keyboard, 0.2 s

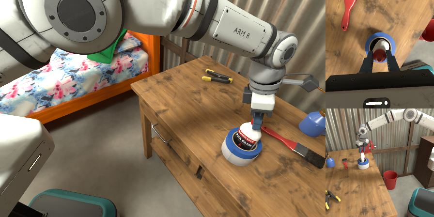R 291 381 322, 23 97 -10, -39 0 -92, 29. Camera 556, 2 72 69, 100 -3 0

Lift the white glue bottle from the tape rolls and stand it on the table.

> r35 x29
